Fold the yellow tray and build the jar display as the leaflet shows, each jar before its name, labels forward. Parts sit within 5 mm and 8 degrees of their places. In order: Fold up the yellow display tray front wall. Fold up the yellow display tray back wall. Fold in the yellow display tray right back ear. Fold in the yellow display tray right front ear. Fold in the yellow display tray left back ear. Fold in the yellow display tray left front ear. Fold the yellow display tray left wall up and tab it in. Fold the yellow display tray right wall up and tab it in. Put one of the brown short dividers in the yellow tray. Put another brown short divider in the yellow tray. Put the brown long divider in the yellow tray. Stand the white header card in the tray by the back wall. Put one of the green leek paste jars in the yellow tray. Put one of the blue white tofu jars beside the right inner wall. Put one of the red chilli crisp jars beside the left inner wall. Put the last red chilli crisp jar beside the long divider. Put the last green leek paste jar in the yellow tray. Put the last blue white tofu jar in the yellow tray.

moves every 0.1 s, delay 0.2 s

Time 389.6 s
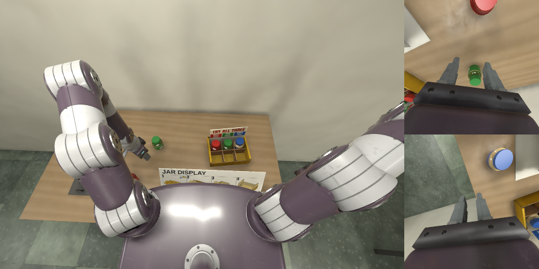C559 R608689295500600500402500519024e601563290 L428694331501600510419495559055e429568321

L473507466495505501500
L473508465495505501500
L478510470496505501500
L485512478497504501500e486512487
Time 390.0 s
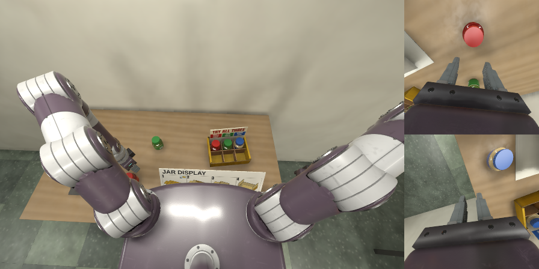C559 R608690295500600500402500519024e601563290 L417698317501600504424498565055e418571312

L491513487
L495512494499501501500
L498508498
L500503499
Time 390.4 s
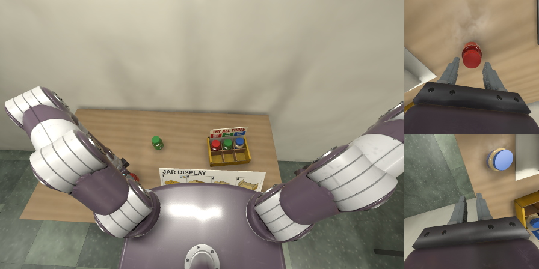C559 R608689295500600500402500519024e601563290 L412703310500600501427500568055e413576309

hold
hold
hold
hold
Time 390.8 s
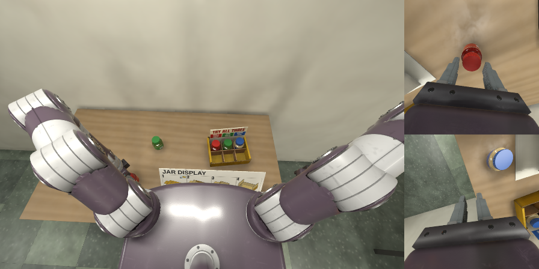C559 R608689295500600500402500519024e601563290 L412704310500600501427499568055e412577309

hold
L501499500
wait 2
L500500499
hold
L500501499500500500507
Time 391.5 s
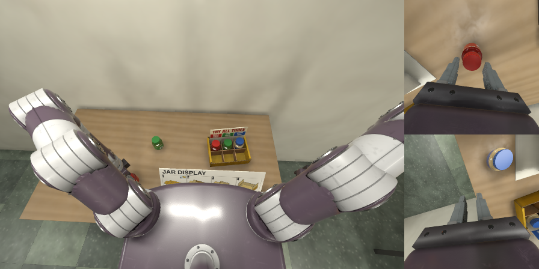C559 R608689295500600500402500519024e601563290 L412704310500600501427499568055e413577309

L500504499
L500507499
L499509499
L499508499
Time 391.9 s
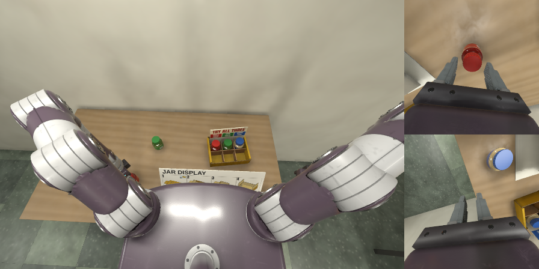C559 R608689295500600500402500519024e601563290 L412706310500600501427499568062e412579310

L499506500
L500504500
hold
hold
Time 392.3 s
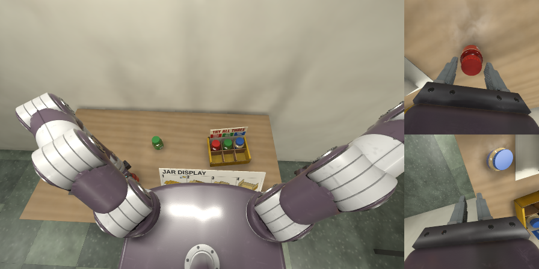C559 R608689295500600500402500519024e601563290 L412709310500600501427500568062e411582311

hold
L499499499500500500494
hold
hold
L500499500500500500494
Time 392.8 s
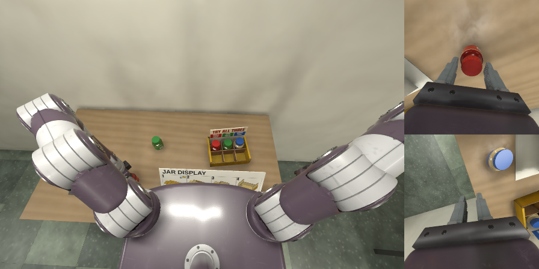C559 R608689295500600500402500519024e601563290 L412709310500600501427500568056e411582310

hold
L500500499500500500494
L500500499
L500500499500500500494
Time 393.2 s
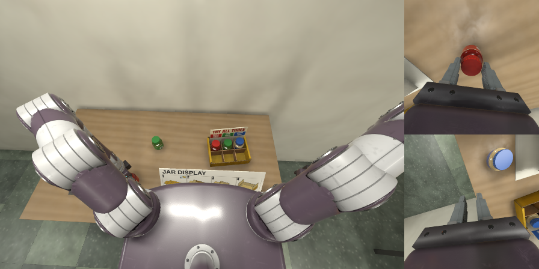C559 R608689295500600500402500519024e601563290 L412709310500600501427500568046e411582310

hold
L500500499500500500494
hold
hold
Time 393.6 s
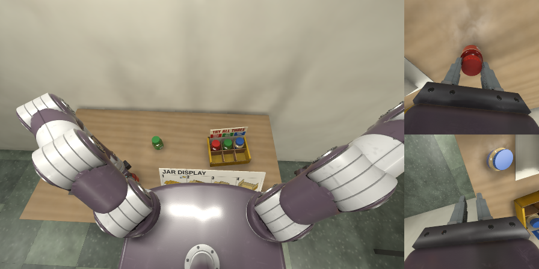C559 R608689295500600500402500519024e601563290 L412709310500600501427499568045e411582310

L500490500
L501480501
L504472504500501500500
L508469507500503500500
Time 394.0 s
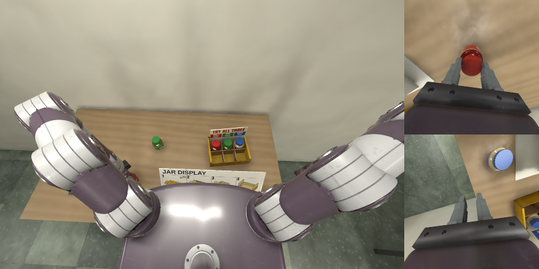C559 R608689295500600500402500519024e601563290 L412705310500600501427499568045e413578309

L515470515500504500500
L521475521500505500500
L525481522500506499500
L526487521500507499500
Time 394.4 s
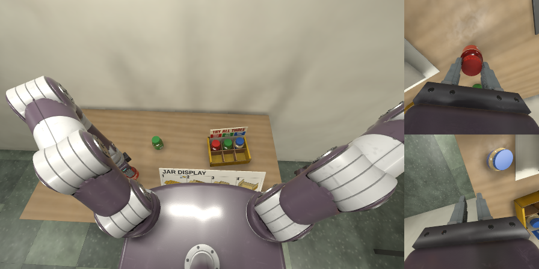C559 R608689295500600500402500519024e601563290 L418693317499600500430499572045e423566311

L529491519500507500500e523492521
L532493518501507500500
L535494518500508500500
L537494519500508499500e536497503
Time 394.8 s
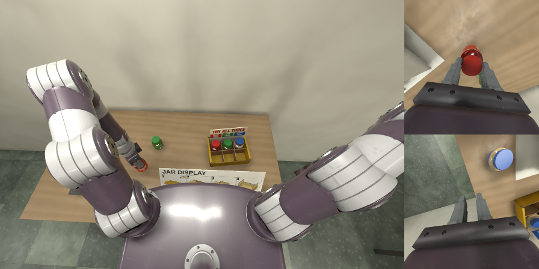C559 R608689295500600500402500519024e601563290 L431689325499600501438499579045e434562318

L537495517500507500500
L537495515500507500500
L536496512501508500500
L537498510501508500500
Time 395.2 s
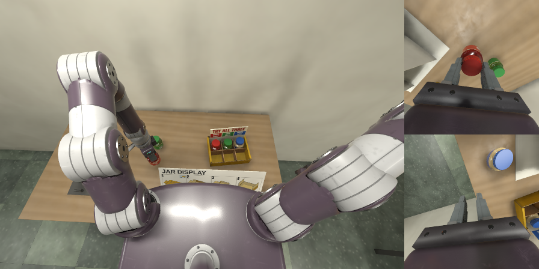C559 R608688295500600500402500519024e600561290 L447686332500600500447500585045e448560320

L538498508500508500500
L538498506500508500500
L538498504501507499500
L539499501500507499500
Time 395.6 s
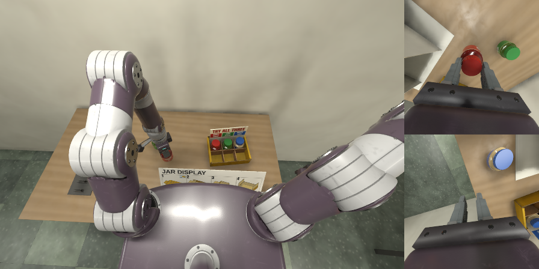C560 R608688295500600500402500519024e600562290 L463685336499600500457499590045e462560320

L540500500500508499500
L540502500500508499500
L539501501500507500500
L539500502500507500500
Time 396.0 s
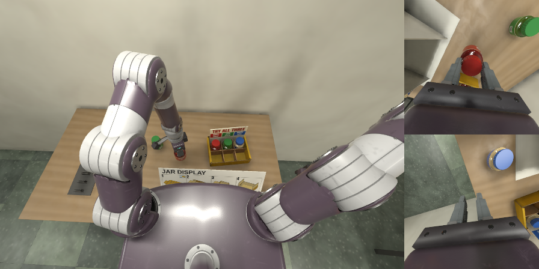C559 R608688295500600500402500519024e600562290 L480686336500600500467499595045e475561319

L538500502501508499500
L538500501501508499500
L538500501500507499500
L540500501500507499500
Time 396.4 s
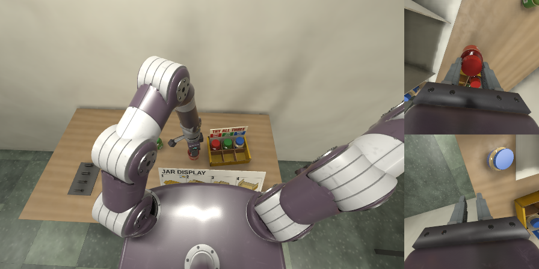C559 R608688295500600500402500519024e600562290 L497686337499600501478499598045e486563317

L539501500500507499500
L538501500500507499500
L535503500500505499500
L530505500500503499500
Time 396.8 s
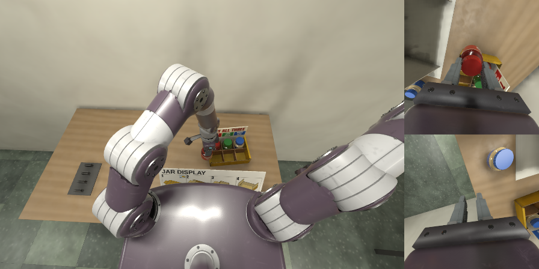C559 R608688295500600500402500519024e600562290 L513687337499600500488499599045e495566314

L520505501501502499500
L509504502
L503502502
hold
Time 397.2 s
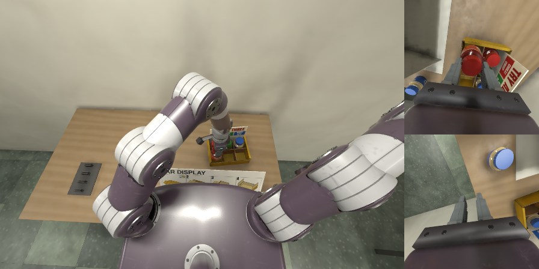C559 R607688295500600500402500519024e600562290 L522690338500600501491499600045e501570313

hold
hold
hold
hold
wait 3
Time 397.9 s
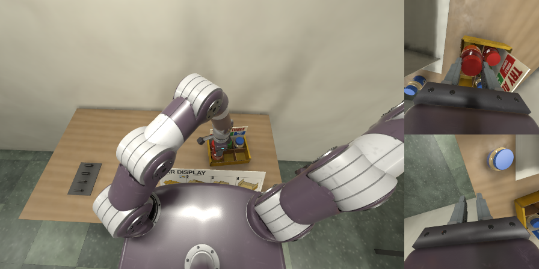C559 R608688295500600500402500519024e600562290 L523690338500600501491499600045e501571313

L500500500500499500500
L500501501
L500502501
L500503501
L499504500
L499504500
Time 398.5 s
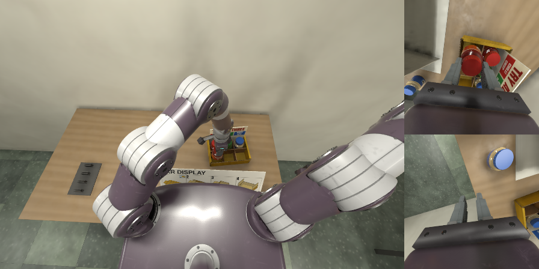C559 R608688295500600500402500519024e600562290 L523691339500600501490499600045e501572314

L499504500
L499504499
L499504499
L499504499
